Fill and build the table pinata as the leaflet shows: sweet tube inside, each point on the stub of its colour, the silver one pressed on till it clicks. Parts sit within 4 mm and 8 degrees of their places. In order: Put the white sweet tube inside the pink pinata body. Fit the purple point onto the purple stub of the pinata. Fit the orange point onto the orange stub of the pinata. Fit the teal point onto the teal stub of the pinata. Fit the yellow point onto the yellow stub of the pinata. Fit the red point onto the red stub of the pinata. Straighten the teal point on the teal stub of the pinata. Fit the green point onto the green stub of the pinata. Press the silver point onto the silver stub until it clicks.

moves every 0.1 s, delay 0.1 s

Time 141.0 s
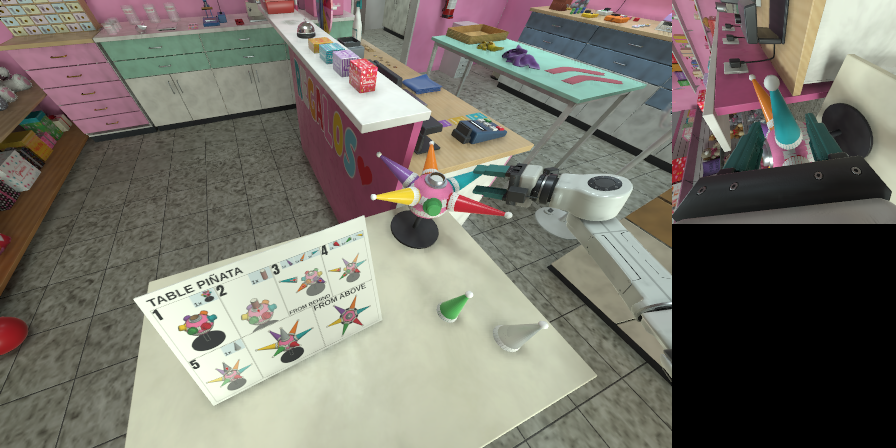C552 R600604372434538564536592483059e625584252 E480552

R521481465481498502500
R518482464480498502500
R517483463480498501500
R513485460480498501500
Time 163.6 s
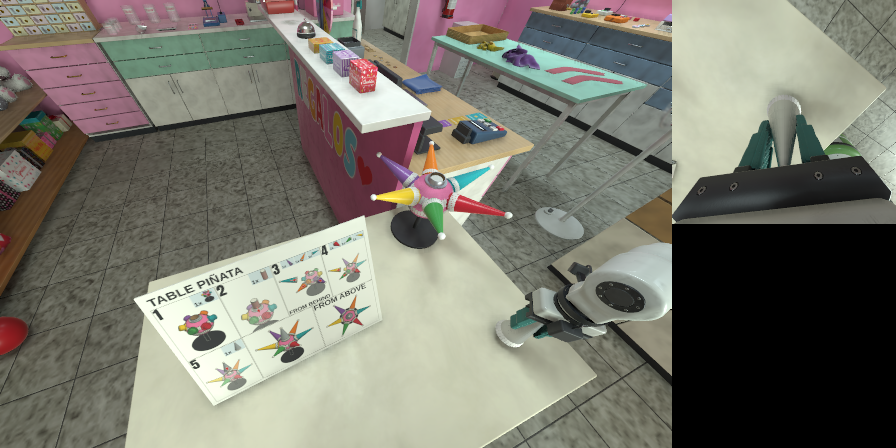C552 R607634285500600500590500457035e648545219 E480552

R492469517
R493476514
R495485510
R498492506
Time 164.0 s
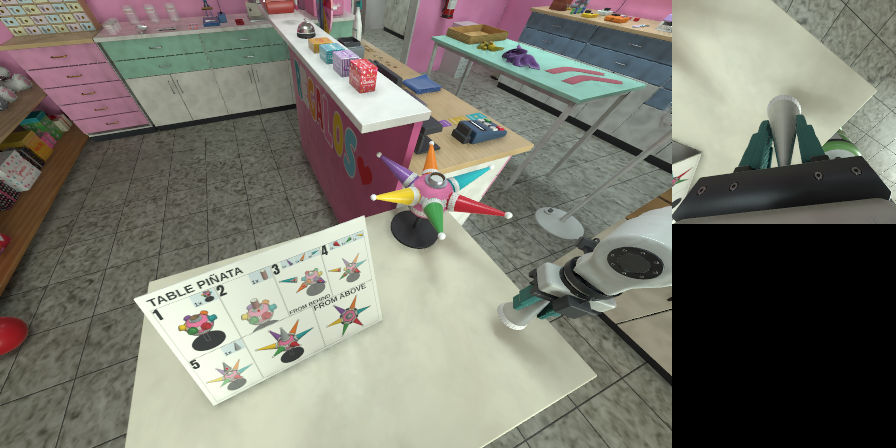C552 R604623291500600500591500458035e649539226 E480552

R499496502
hold
R500500500
hold
hold
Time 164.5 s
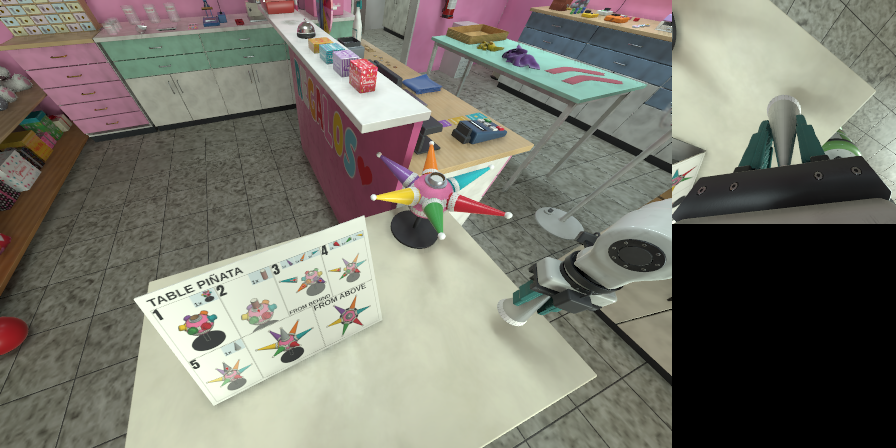C552 R603621292500600500591500457035e649538228 E480552

hold
R499497501
R498493504
R495486510
R492478517
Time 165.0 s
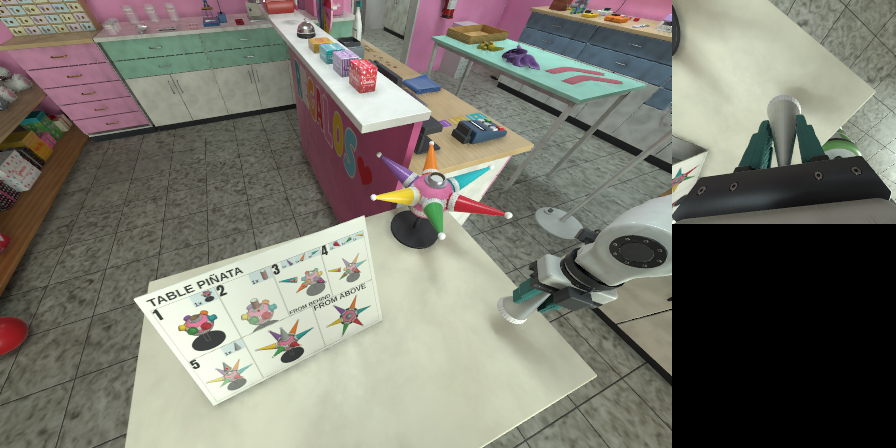C552 R603619293500600500590500457035e649537229 E480552

R489469525
R486464531
R484463535
R482464537
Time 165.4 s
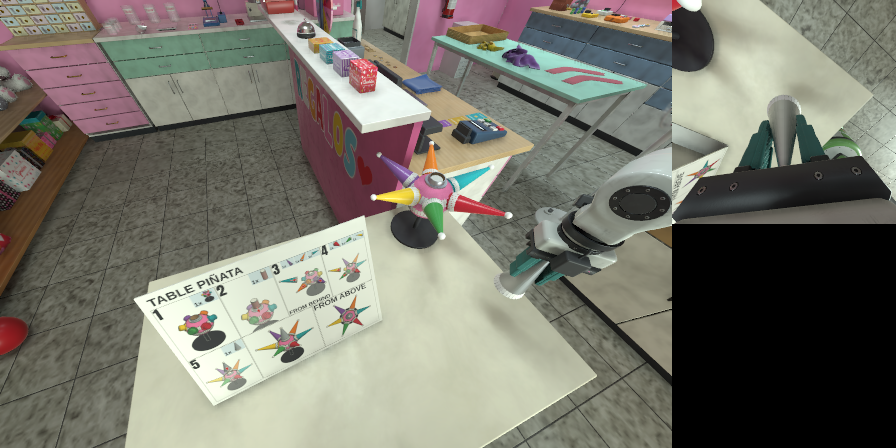C552 R597604307500600500591500457035e647529243 E480552

R482465539
R481467540
R481469542e484490540
R480471543e481492541
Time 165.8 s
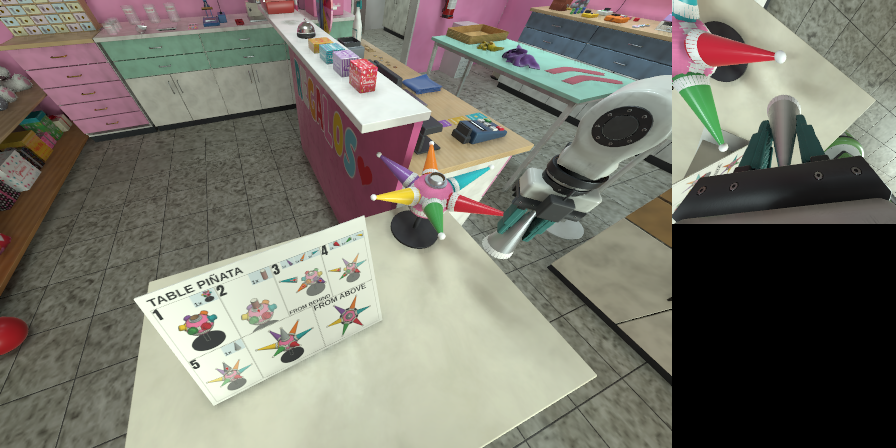C552 R589590324500600500591500457035e641523261 E480552

R479474544e477489542
R479477545
R479481546
R478484548
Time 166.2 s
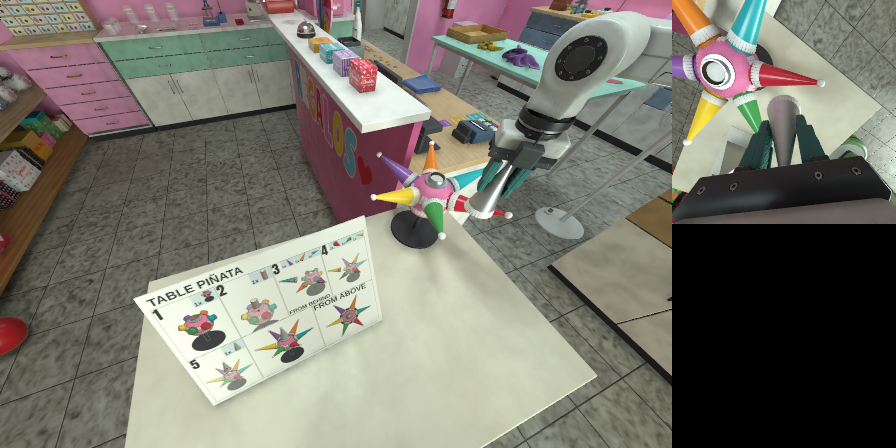C552 R581581340500600499591500457035e634519274 E480552

R477490548
R478495547
R482502540
R486506531
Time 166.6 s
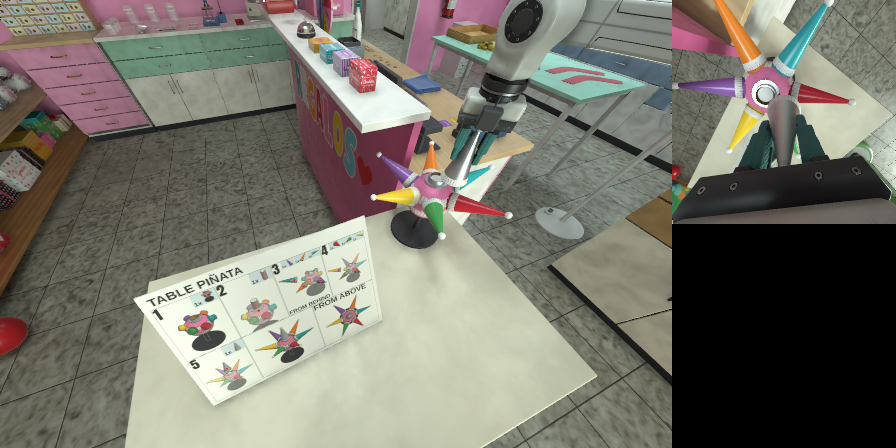C552 R572577360500600499591500457035e620518291 E480552

R491507519
R496506510
R499503504
hold
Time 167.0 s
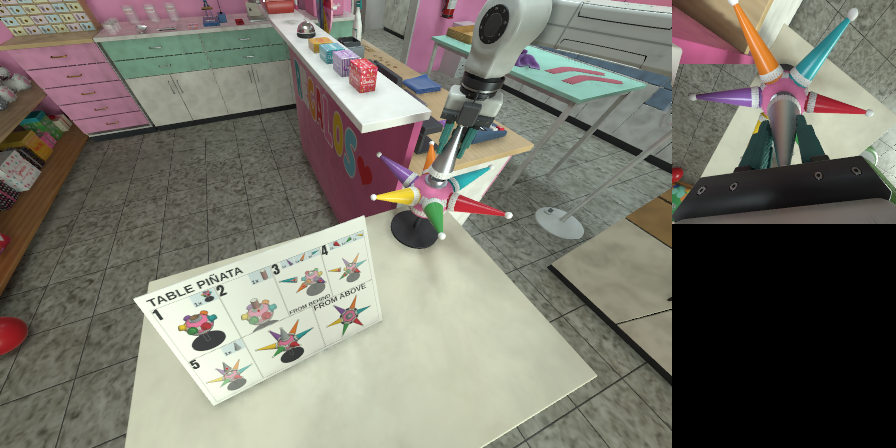C552 R568580368500600500590500457035e612520297 E480552

hold
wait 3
R500503499
R500506499
R501509499
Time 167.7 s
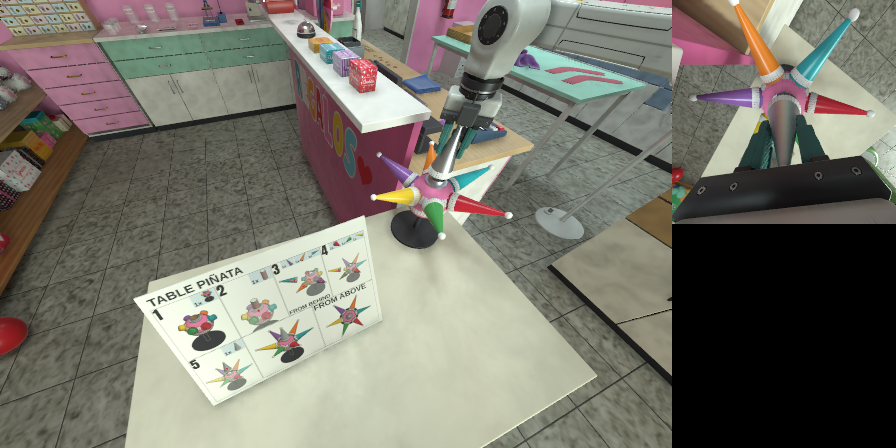C552 R568580368500600500590500457035e612520298 E480552

R501510499500500501500
R500511499
R500511500
R500510500
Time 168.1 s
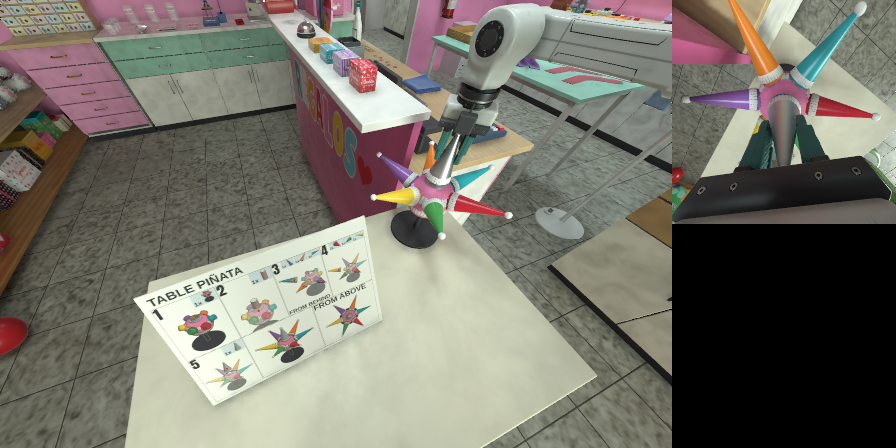C552 R568584367499600500590501457035e613523297 E480552

R500508500
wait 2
R500503500
R500501500
R500500499
R501499499
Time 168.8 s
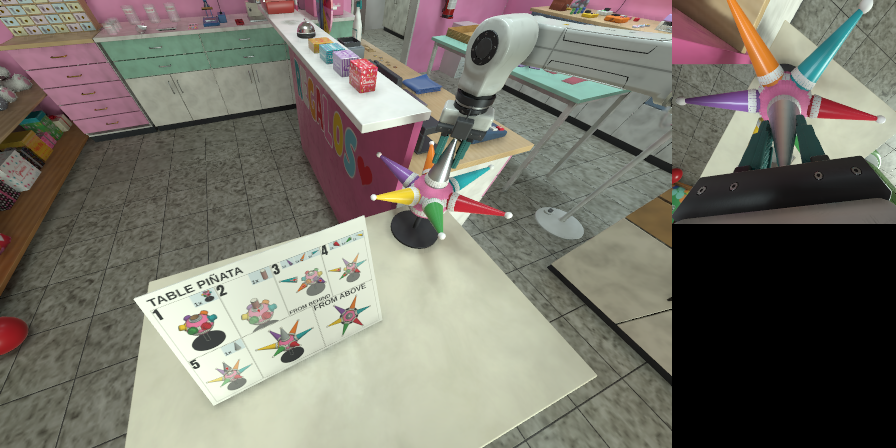C552 R568587368500600500591500457035e612524298 E480552

R501498500
hold
hold
R500500499
R500501499500500500517
R501502500
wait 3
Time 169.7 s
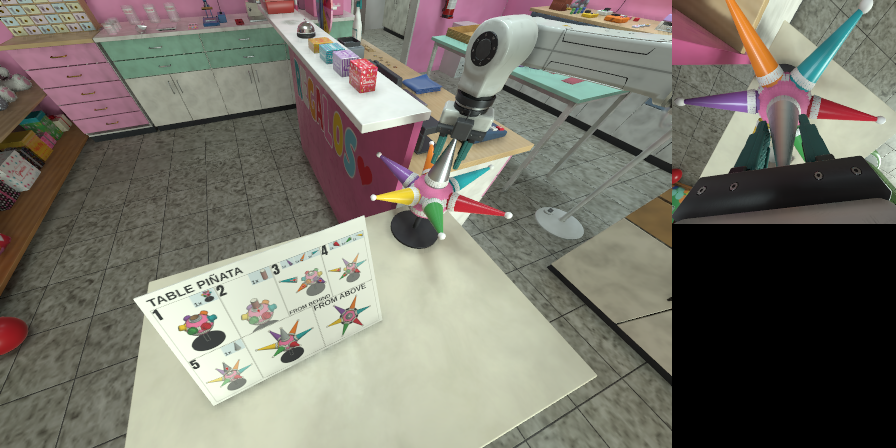C552 R569587368500600500591500457046e612524298 E480552

R499499499
hold
hold
hold
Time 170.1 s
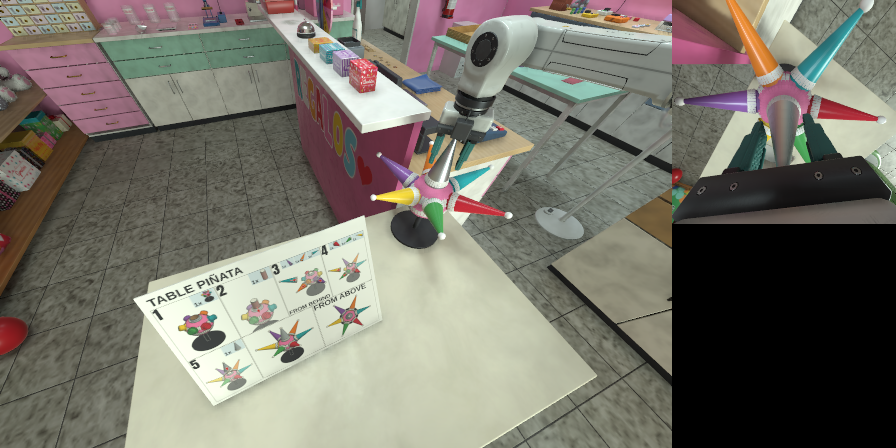C552 R568587367500600500590500457052e612524298 E480552

R500497500500500500508
R500493500
R499484498
R497475494
R494466486
